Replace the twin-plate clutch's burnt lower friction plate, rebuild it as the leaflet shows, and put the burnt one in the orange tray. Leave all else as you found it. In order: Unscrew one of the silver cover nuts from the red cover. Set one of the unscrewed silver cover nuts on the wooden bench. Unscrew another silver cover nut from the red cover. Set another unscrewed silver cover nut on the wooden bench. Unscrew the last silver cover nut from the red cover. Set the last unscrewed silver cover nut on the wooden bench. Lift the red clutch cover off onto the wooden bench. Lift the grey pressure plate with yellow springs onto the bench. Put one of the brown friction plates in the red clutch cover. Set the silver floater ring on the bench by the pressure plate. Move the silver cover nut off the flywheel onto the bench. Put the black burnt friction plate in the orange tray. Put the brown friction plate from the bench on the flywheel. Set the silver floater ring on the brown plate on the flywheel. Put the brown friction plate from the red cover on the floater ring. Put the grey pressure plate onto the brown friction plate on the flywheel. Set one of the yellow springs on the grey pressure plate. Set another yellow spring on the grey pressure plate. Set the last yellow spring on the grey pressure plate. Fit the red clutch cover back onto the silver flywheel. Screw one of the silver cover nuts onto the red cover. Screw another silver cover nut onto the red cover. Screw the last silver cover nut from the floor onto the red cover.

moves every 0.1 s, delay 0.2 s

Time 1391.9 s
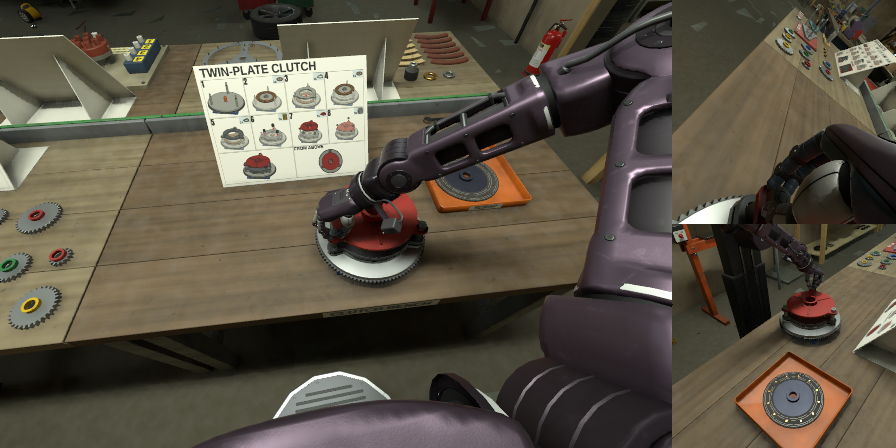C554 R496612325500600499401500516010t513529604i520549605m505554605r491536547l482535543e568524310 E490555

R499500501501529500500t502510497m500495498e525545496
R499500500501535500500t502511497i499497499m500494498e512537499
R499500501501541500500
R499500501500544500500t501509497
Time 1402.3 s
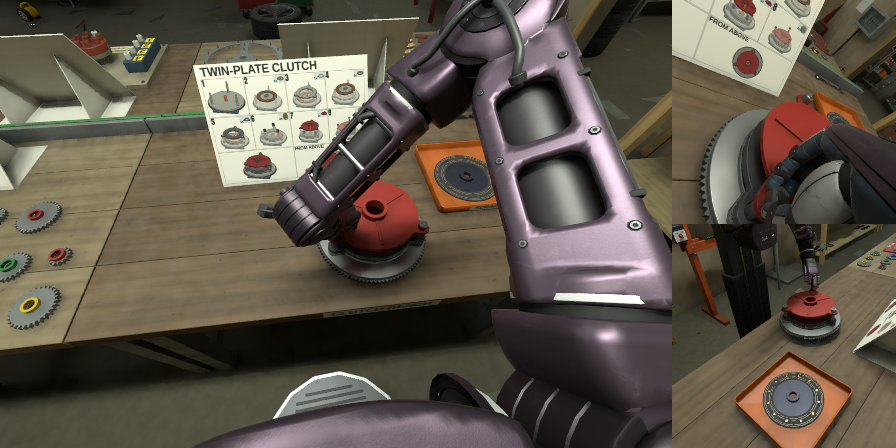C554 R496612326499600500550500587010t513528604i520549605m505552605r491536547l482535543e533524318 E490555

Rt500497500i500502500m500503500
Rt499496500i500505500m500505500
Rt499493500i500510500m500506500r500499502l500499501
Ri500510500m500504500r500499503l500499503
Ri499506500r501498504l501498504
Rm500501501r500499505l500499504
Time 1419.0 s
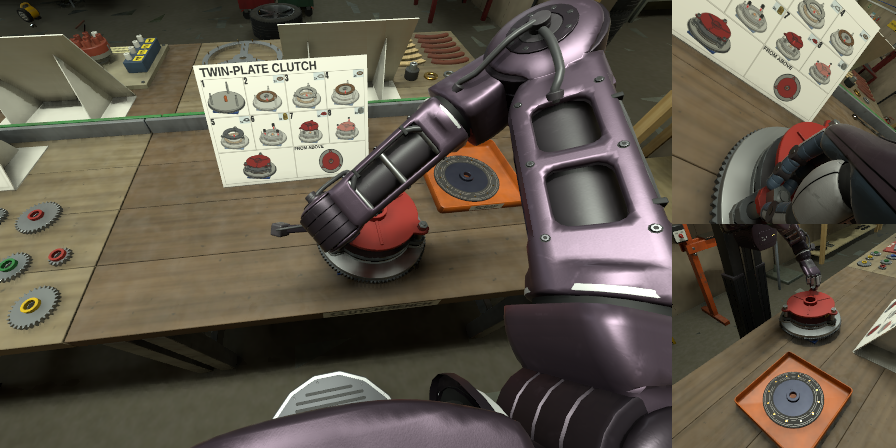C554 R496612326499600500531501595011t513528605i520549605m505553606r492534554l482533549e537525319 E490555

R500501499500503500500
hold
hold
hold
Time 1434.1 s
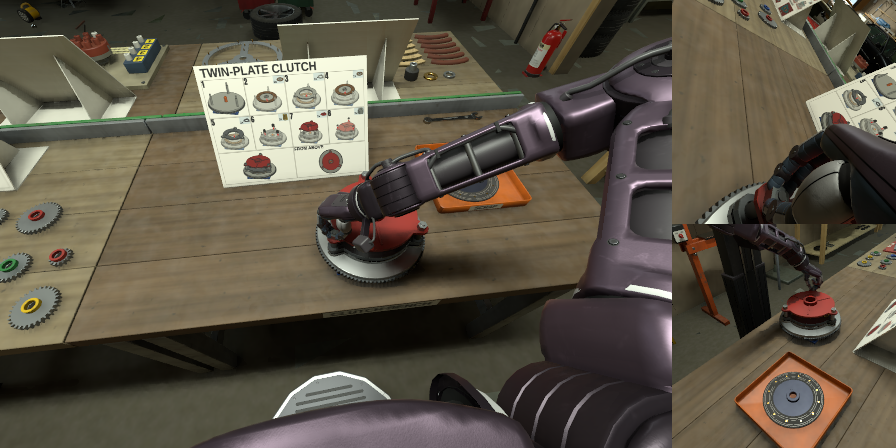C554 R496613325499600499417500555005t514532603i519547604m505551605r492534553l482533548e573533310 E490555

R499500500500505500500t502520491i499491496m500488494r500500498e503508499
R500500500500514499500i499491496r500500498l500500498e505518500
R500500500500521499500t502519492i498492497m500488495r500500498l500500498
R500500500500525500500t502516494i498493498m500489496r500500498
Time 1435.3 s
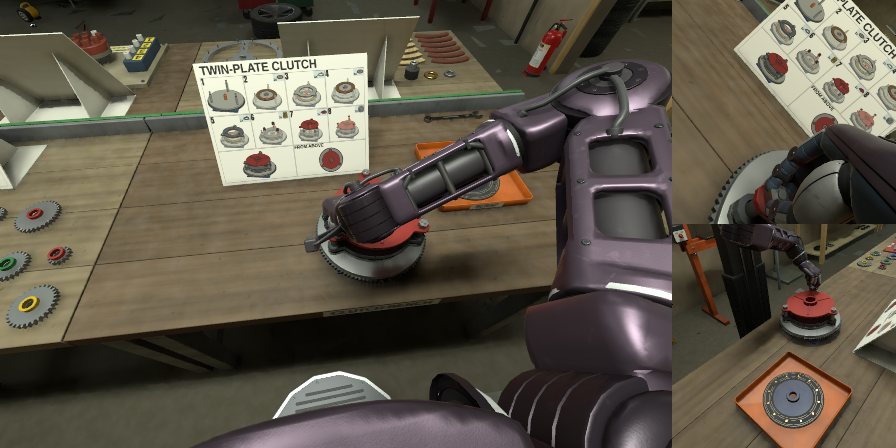C554 R496611326499600499471500596005t511531604i521547605m504549606r491535548l482535543e565541316 E490555

Rt501501500i499499499r500499503l501499503
Ri499500499m500499499
Rt501502500r500499503l501499502
R499502500t501502500m500499499
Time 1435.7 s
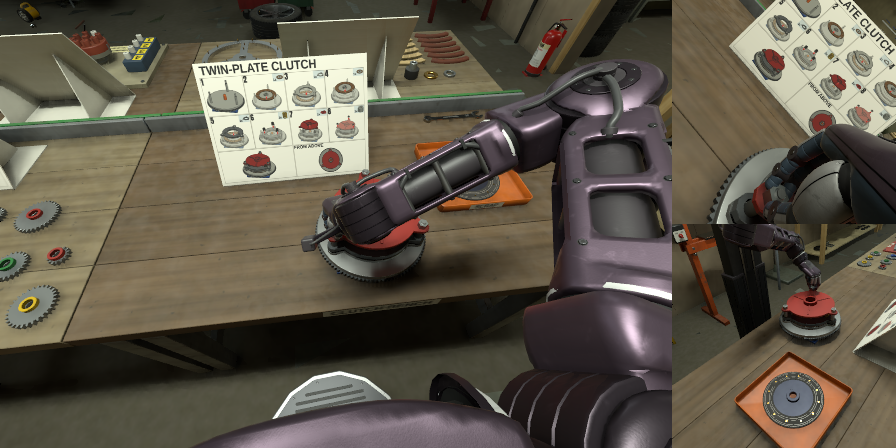C554 R496611326499600499472501596007t512529604i521548605m505549606r492535550l482534546e565541316 E490555

R499502501t501505499i498498500m500498499
Rr500501500
Rr500501499
Rt501500500i500501500m501500500
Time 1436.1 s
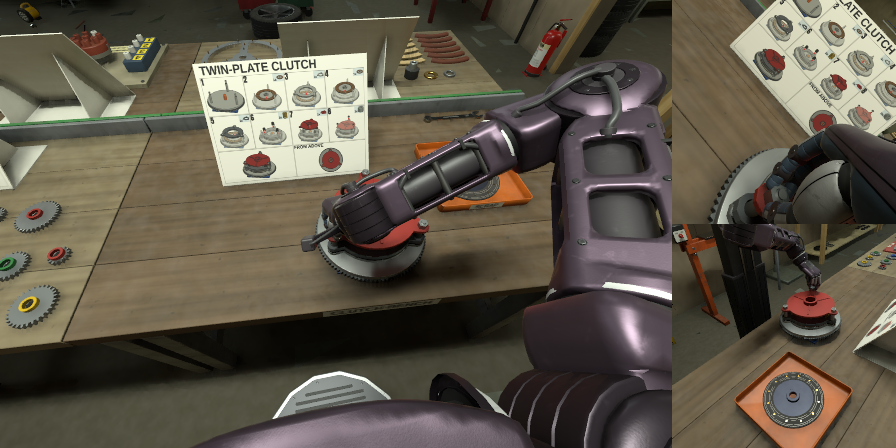C554 R496611326499600499472501596006t511530604i520548605m504549605r492534553l482533547e565541316 E490555

Rr500500501
Ri499498500m501498500l500500501
Rt501503500i499499500m500498500
Rt501506499i499497499m500497499
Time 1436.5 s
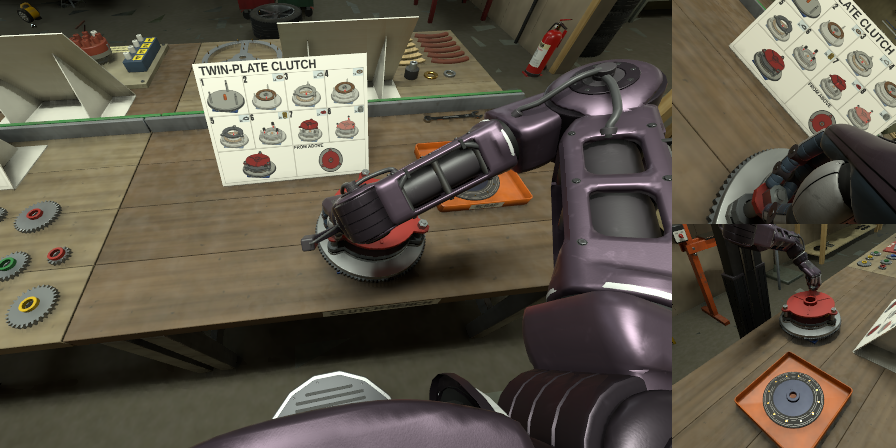C554 R496611326499600499472500596010t511528605i521550605m505550605r492534553l482533547e565541316 E490555

Rt501505499i499498499m500498499r500500499
Rm501499499
Rt501501500i499497500
Ri499499500r500500501
R499501500m500499500
R499500500l501500501
Rt501502499i499498499m500497499r500500501
hold
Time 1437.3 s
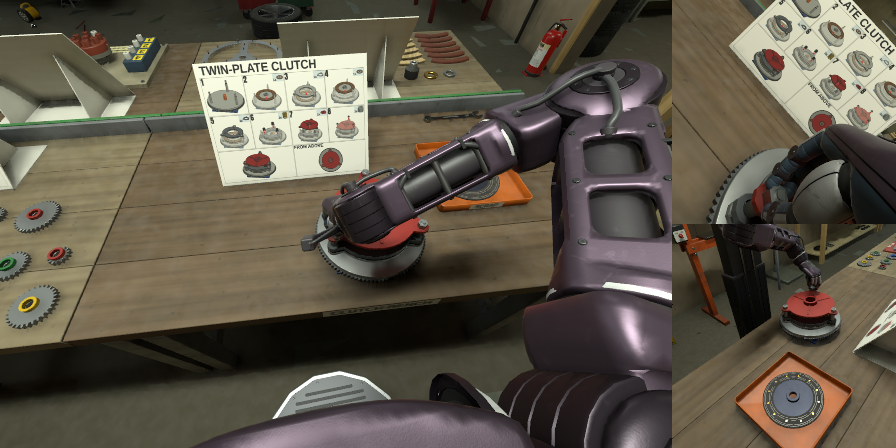C554 R496611326499600499472501596009t512528605i521549606m505550606r492534553l482533548e565541316 E490555

hold
R499499499i500499500
Rt500502500i500498500
Rt500504499m500498499l500500499
Rt500503499r500500499
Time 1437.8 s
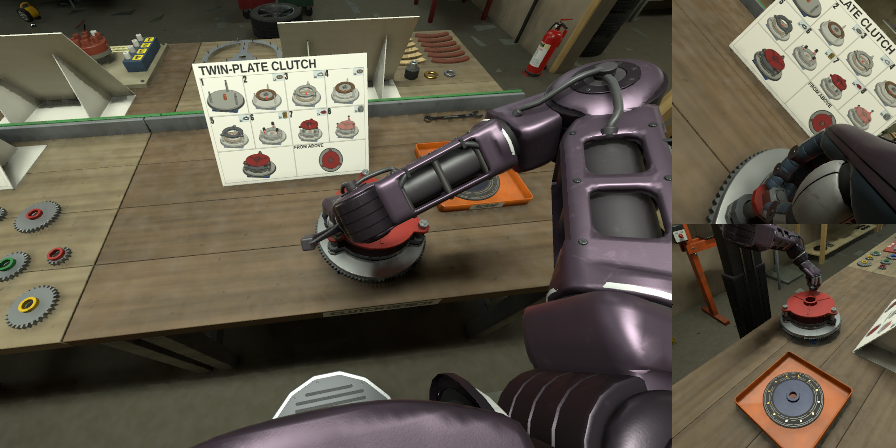C554 R496611326499600499472501596007t512529605i520548605m505549605r492534554l483533549e565541315 E490555

hold
R499498498t500502500m500498500
Rt500501500
R499498498
Ri499499500
Rr500500501
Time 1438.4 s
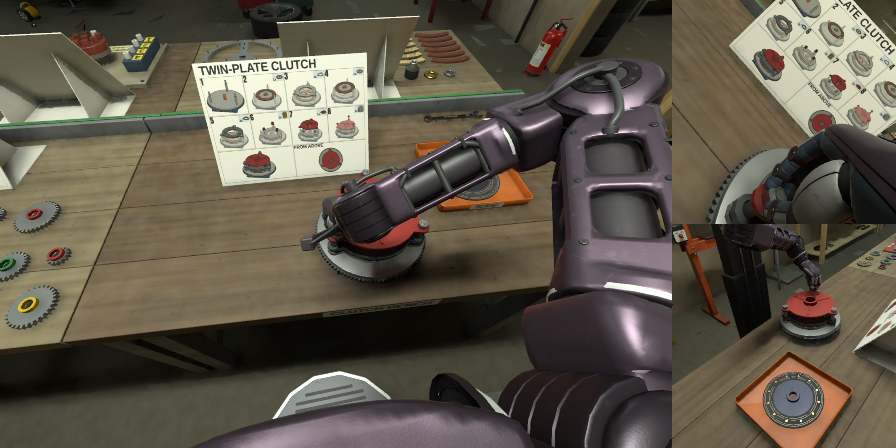C554 R496611325499600499472501596006t512530605i521548605m505549606r492534553l483533548e565541315 E490555

Rl500500501
Rm500498499
Rt500497500i500503500m501502499
Rt500492500i500509500m501508499r500500501l500500501
Rt500490500i500511499m500510499
Rt500492500i500509500m500509500
Ri500505500m500504500
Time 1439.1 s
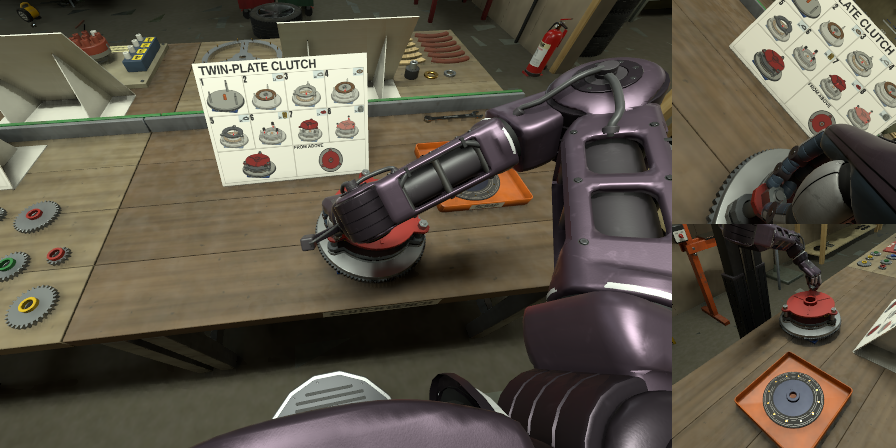C554 R496610325499600499472501596016t512525605i520554606m506554605r492534555l483533549e565540316 E490555

hold
hold
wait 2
R499493499
R500486499500499500500
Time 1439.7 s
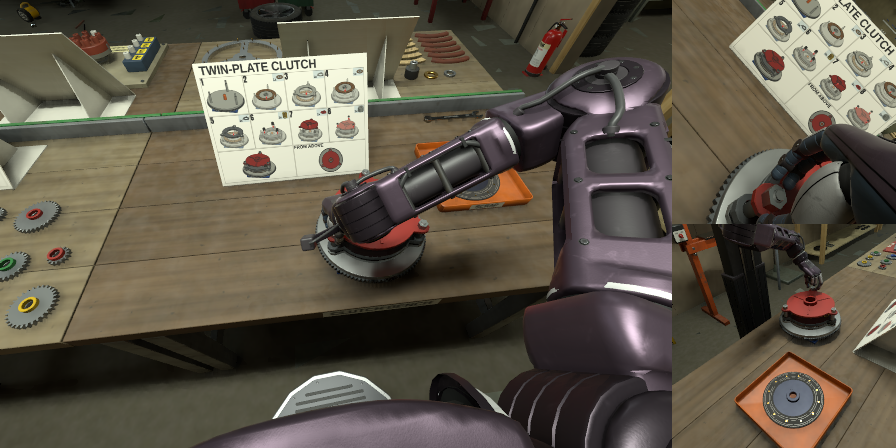C554 R496610325499600499472501596029t512519605i520560606m505560605r492534555l483533550e565540316 E490555

R501482500
R501483500500499500500
R501489499500499500500
R500496499
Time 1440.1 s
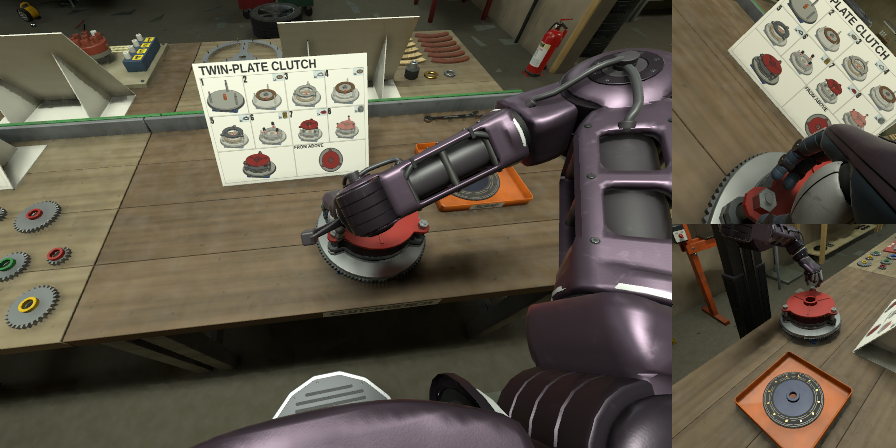C554 R496606325499600499471501596029t512519605i520560606m505560605r492534555l483533550e566538314 E490555

hold
hold
hold
hold
hold
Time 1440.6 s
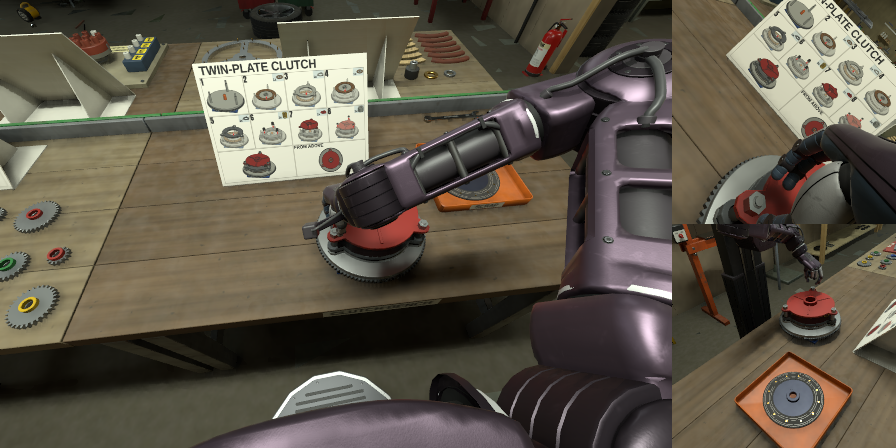C554 R497603326499600499470501595029t512519605i520560606m505560605r492534555l483533550e567536314 E490555

R499500500
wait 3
R504492499500498500500t500488500i500511500m500511500
R509486500500496500500t500477500i500523500m500523500
R513485500500495500500t501473499i500524499m500527500e521488487
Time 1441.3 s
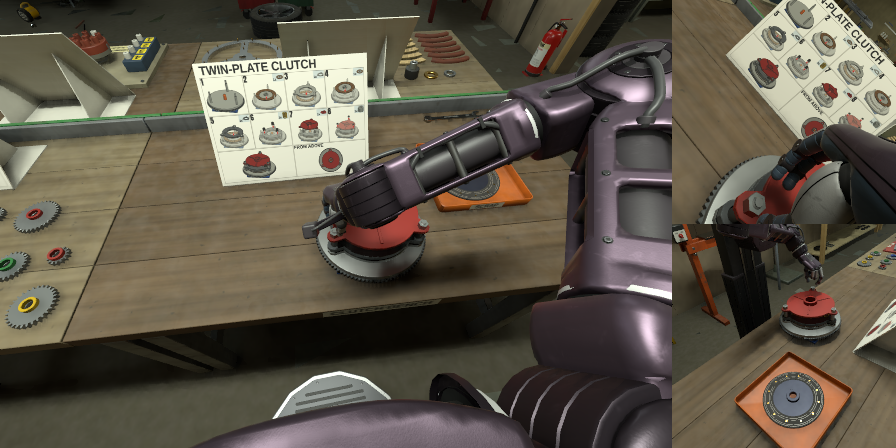C554 R497603326499600499470501595030t512519605i520561606m505560605r492534555l483533550e568535313 E490555

R516489500500494500500
R517493500500492500500i500508498
R518496500500491500500t500497499
R518497501500491500500
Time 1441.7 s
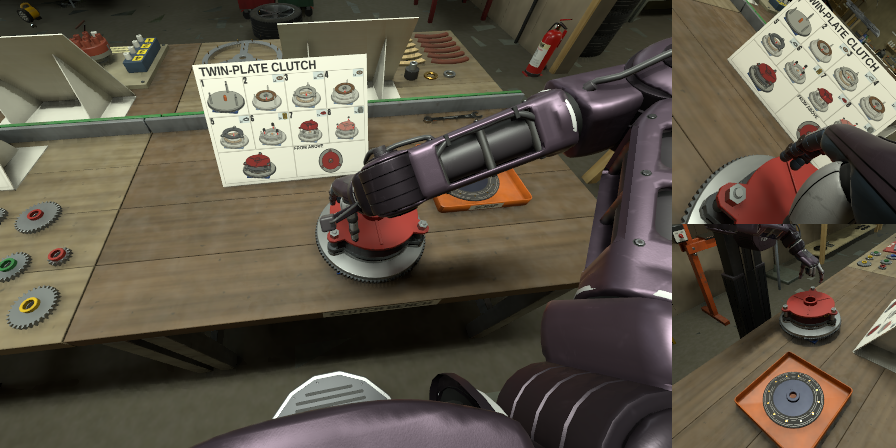C554 R502599326499600499464501593081t513492604i520585605m506587606r492534555l483533550e575533309 E490555

R518498501500490500500
R517498502500489500500
R517499501500489500500
R518499501500489499500
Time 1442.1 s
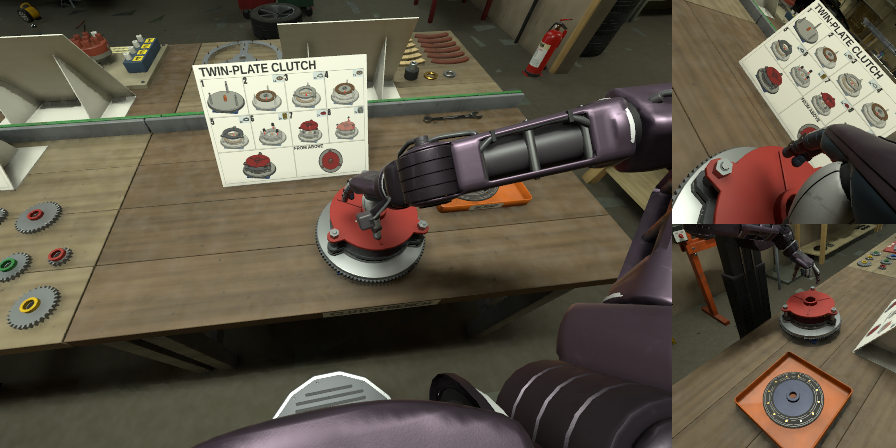C554 R511598327499600499450501586081t513489603i520589604m506589605r492534555l483533550e589534298 E490555

R518498501500488500500
R518498502500488500500e520509477
R519498502500488500500
R520498501500488499500
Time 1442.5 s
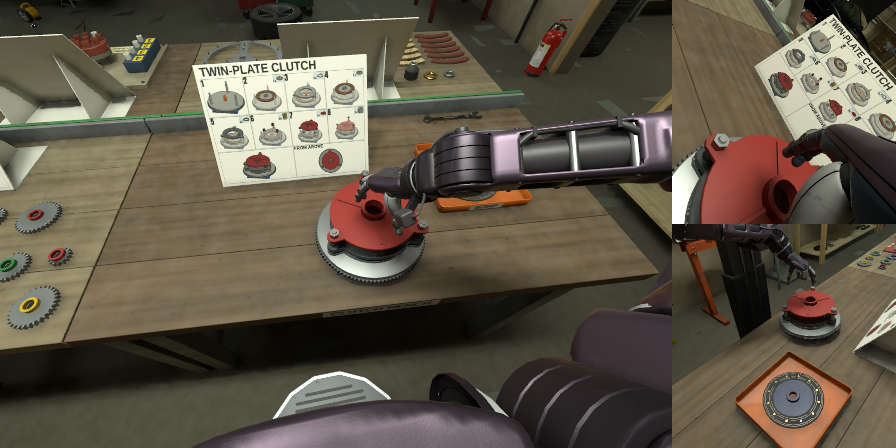C554 R517597327499600499438501578081t513489603i520589604m506589605r492534555l483533550e595535291 E490555

R521498501500488500500e516512477
R523498500500488500500
R526499499500489500500
R527500496500490500500
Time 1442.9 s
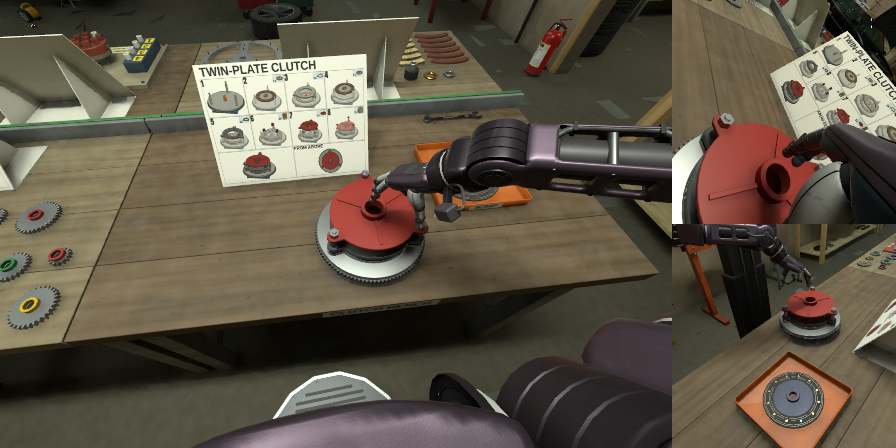C554 R527596328499600498424500565081t513489603i520589604m506589605r492534555l483533550e603541280 E490555

R529500494500491500500
R530500491501491499500
R530501489500492499500
R529502488500493499500
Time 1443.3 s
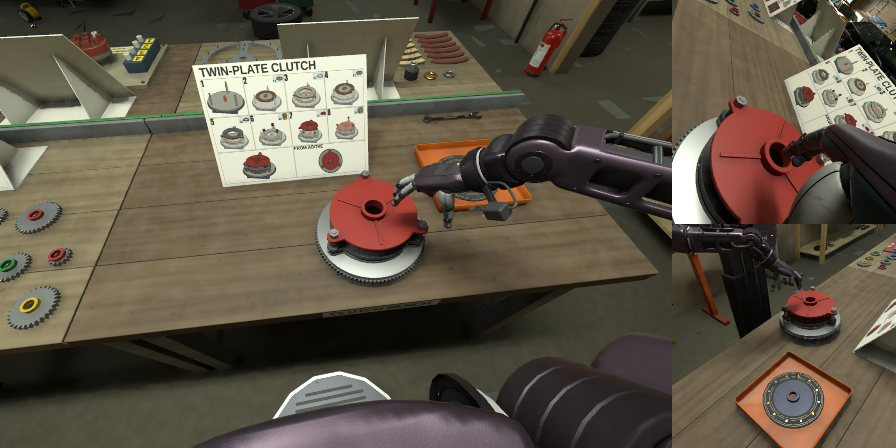C554 R537596327499600498417500555081t513489603i520589604m506589605r492534555l483533550e607545272 E490555

R528503488500493500500
R527503488500493500500
R527503489500494499500
R527502488500495499500
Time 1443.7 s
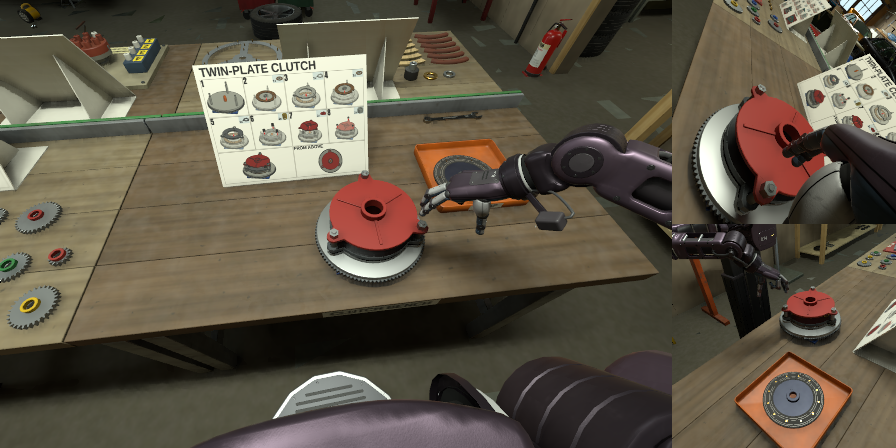C554 R551597321499600499411499545081t513489603i520589604m506589605r492534555l483533550e610552257 E490555

R526501488499495500500
R525501488499496500500e500512481
R524502490500496499500
R522502491500497499500
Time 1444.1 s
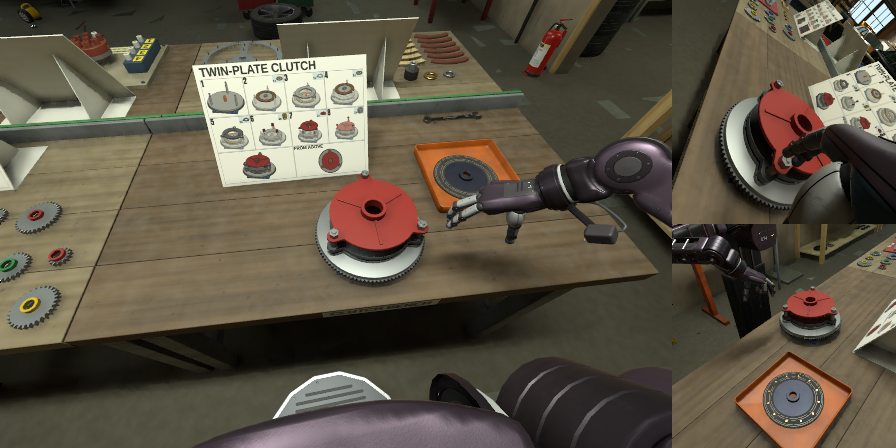C554 R563598316499600499407500538081t513489603i520589604m506589605r492534555l483533550e611556249 E490555

R521502491e500500487
R519502491499499500500e501496487
R518502491e501495488
R516501493500499499500e500495491
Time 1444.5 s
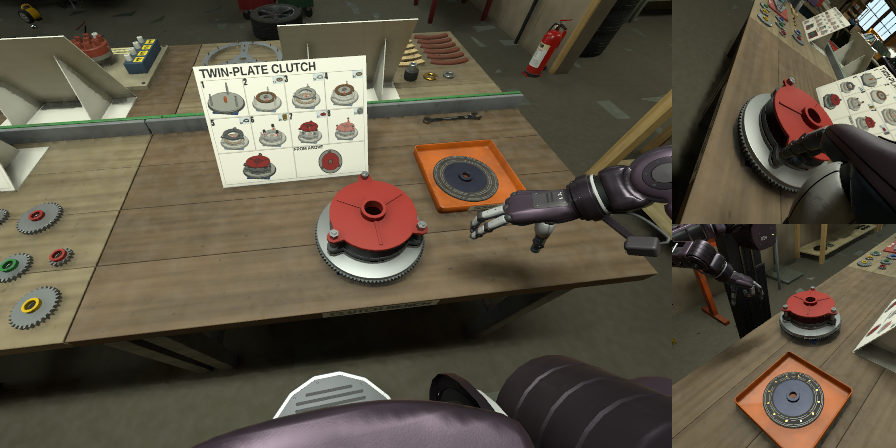C554 R572600312499600499406500535081t513489603i520589604m506589605r492534555l483533550e611558242 E490555

R512500495e500494493
R506501497e500495496
hold
R499499500
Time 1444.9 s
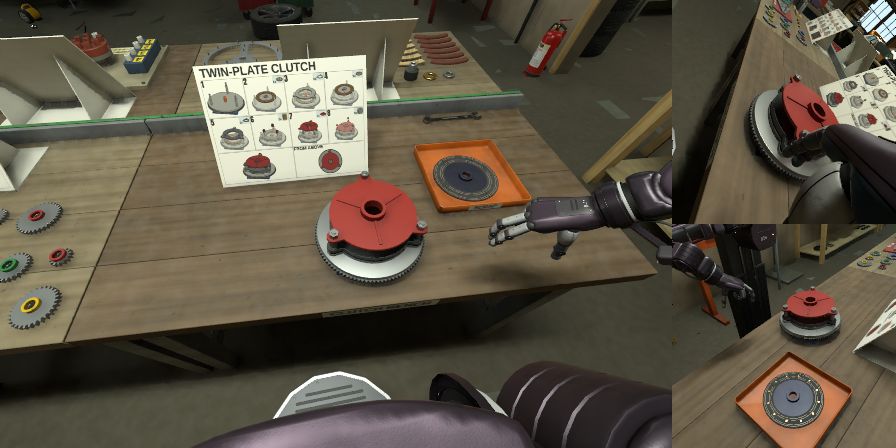C554 R578600310500600499406500533081t513489603i520589604m506589605r492534555l483533550e611556240 E490555

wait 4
R498500501
hold
R499500501
hold
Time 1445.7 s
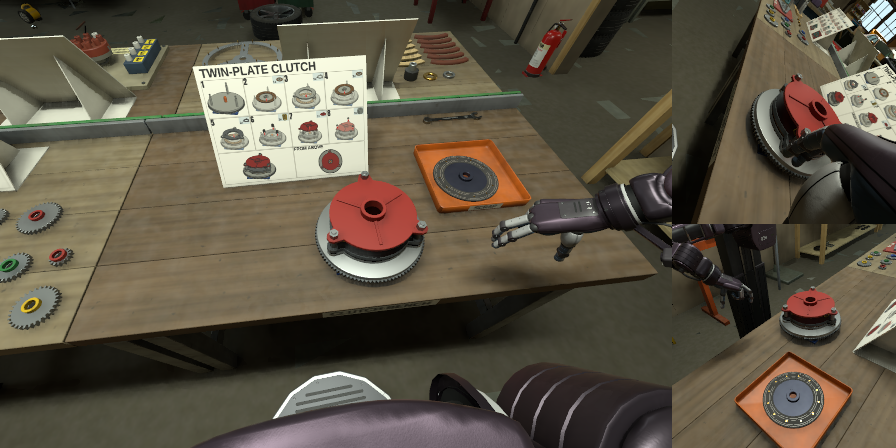C554 R579600309500600499406500533081t513489603i520589604m506589605r492534555l483533550e611556239 E490555

hold
hold
hold
hold
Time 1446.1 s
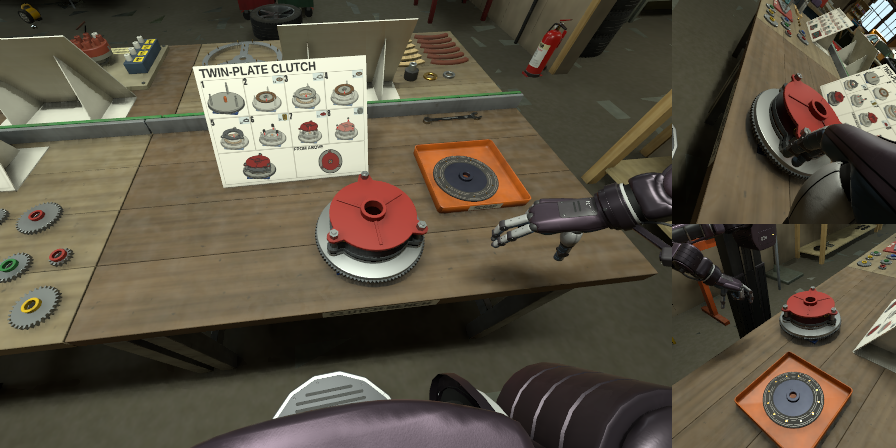C554 R579600309500600499406501533081t513489603i520589604m506589605r492534555l483533550e611556239 E490555

hold
hold
hold
hold
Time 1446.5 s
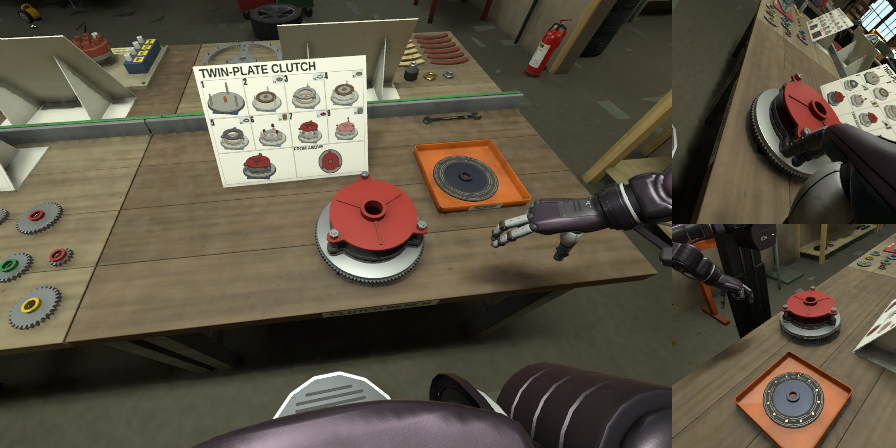C554 R579600309500600499406501533081t513489603i520589604m506589605r492534555l483533550e611556239 E490555

done
